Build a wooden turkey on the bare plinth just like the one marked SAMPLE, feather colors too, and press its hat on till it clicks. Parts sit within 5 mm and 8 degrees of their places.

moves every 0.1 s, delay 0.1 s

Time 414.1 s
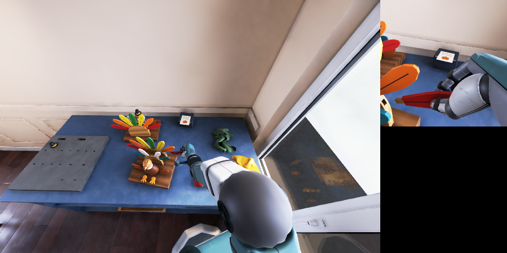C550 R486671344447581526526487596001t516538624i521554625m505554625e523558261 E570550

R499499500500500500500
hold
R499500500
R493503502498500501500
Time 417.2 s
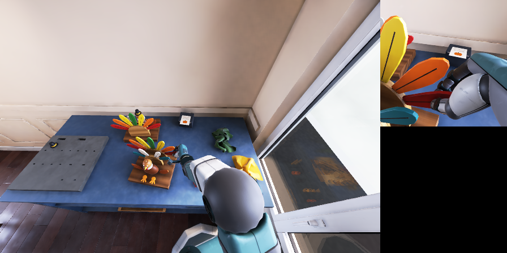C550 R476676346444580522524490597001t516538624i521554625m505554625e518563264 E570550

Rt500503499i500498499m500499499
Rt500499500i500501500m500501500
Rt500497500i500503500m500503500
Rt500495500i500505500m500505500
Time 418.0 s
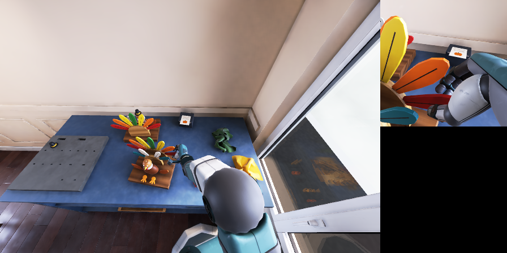C550 R476676346444580522524490597035t516521624i521572625m504569625e518563264 E570550

hold
hold
hold
R501499500
R509497498500502500500
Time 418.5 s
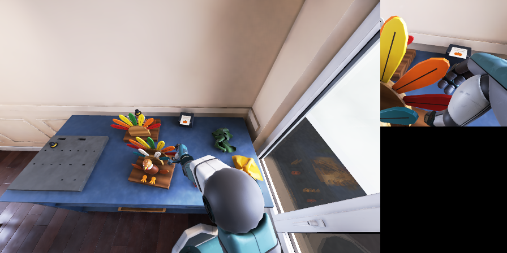C550 R476676346444580522524490597044t515517624i521576625m504576626e518563264 E570550

R519494496500503500500
R525491495500504500500
R526486496500504499500
R518472500499499494500
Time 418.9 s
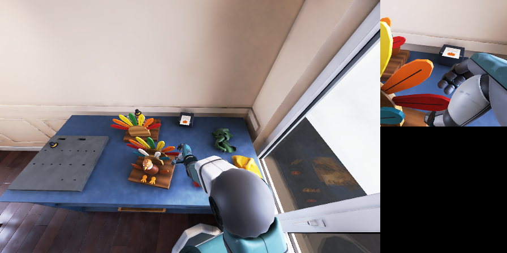C550 R484673344445580525529490595044t515517624i521576625m504576626e523558262 E570550

R508459506498494489500
R495458514497491487500
R485465521496488486500
R477476526496487486500
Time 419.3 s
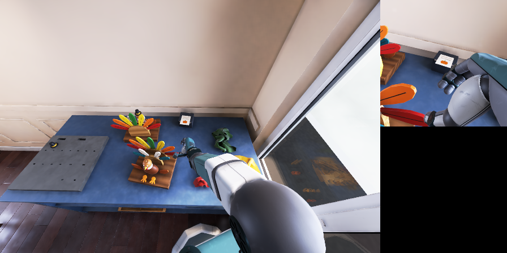C550 R486657349456588518518489598044t515517624i521576625m504576626e525551254 E570550

R473484528497486487500
R470491532497486488500
R469495534498488490500
R480498522499493494500
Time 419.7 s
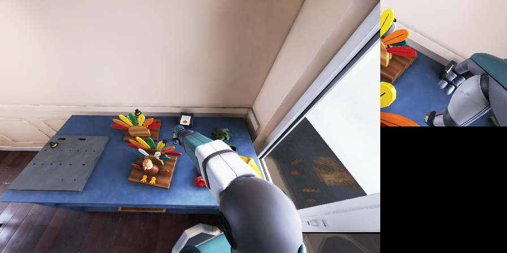C550 R474651361472596505496493600044t515517624i521576625m504576626e520559261 E570550

R493499507
hold
hold
hold
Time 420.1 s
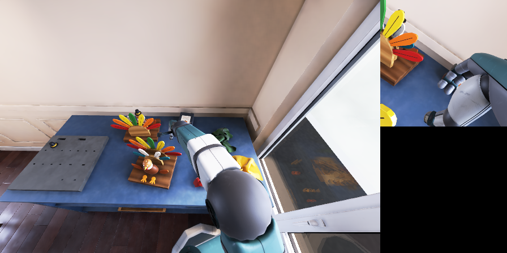C550 R471651365475597504492494599044t515517624i521576625m504576626e519560263 E570550

R500500500 B500500491
B500500476
R502500500 B500500459
B500500446
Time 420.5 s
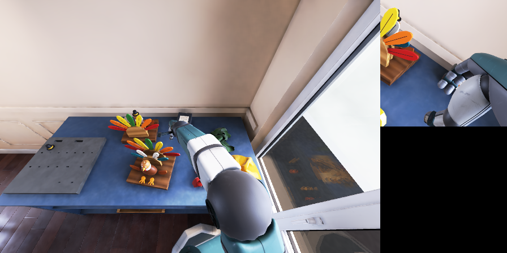C550 R471651365475597504492494599044t515517624i521576625m504576626e521560263 E570550

R501500500 B500500436
B500500432
B500500433
B500500439
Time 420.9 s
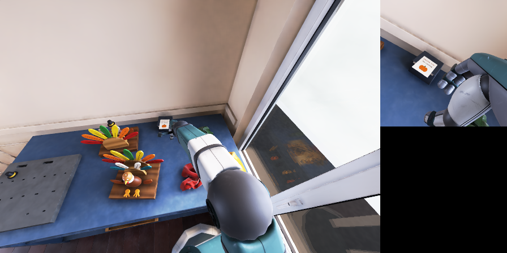C550 R472651365475597504492494599044t515517624i521576625m504576626e521560263 E570550

B500500449
B500500463
B500500480
R499500500 B499500494
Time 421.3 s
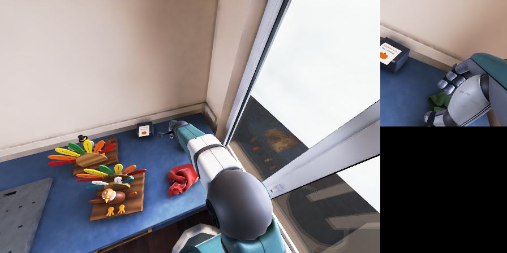C550 R471651365475597504492494599044t515517624i521576625m504576626e519560262 E570550

R498500499 B495500501
B490500501
B485500501
R500499500 B479500501
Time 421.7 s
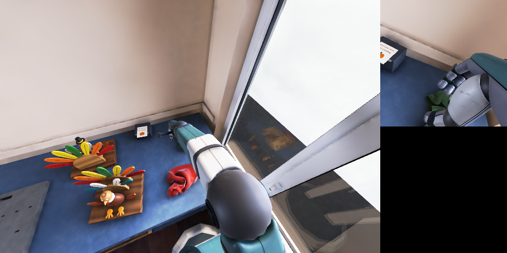C550 R471651364475597504492494599044t515517624i521576625m504576626e518560262 E570550

B474500501
B469500500
B464500500
B460500501
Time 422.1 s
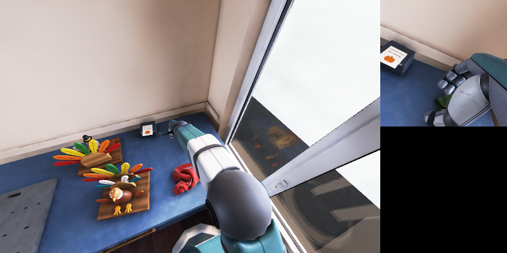C550 R471651365475597504492494599044t515517624i521576625m504576626e517560262 E570550

B455500501
B451500501
B447500501
B444500501
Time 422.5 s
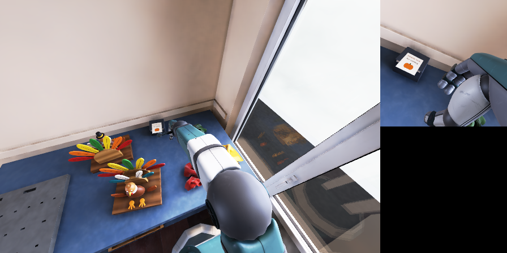C550 R471651365475597504492494599044t515517624i521576625m504576626e516560261 E570550

B440500501
B437500501
B433500501
B432500501
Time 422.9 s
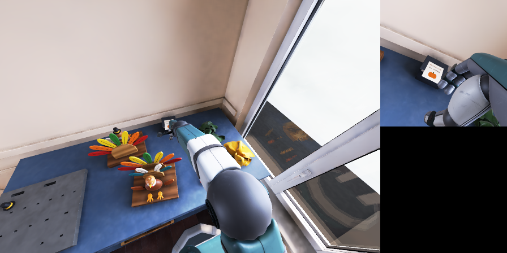C550 R471651365475597504492494599044t515517624i521576625m504576626e515560261 E570550

B430500501
B428500501
B426500501
B425500501
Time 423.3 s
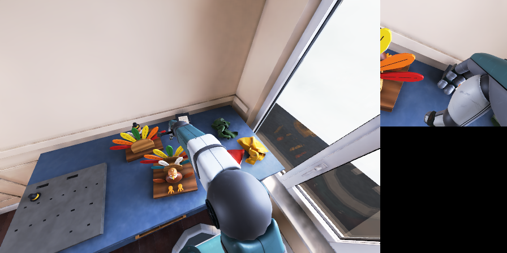C550 R471651365475597504492494599044t515517624i521576625m504576626e515560261 E570550

B425500501
B425500501
B425500502
B426500502
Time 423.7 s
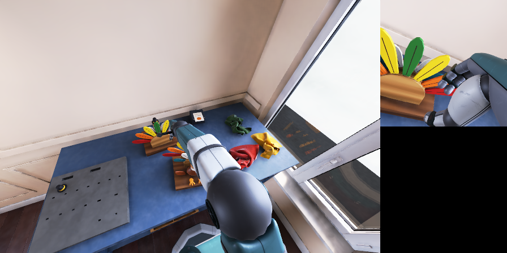C550 R471651365475597504492494599044t515517624i521576625m504576626e515560261 E570550

B427500501
B428500501
B430500501
B432500501
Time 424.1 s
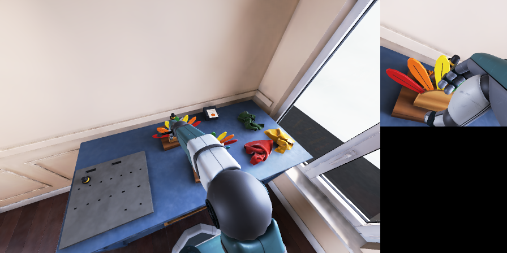C550 R471651365475597504492494599044t515517624i521576625m504576626e516560261 E570550

B434500501
B437500501
B440500501
B444500501
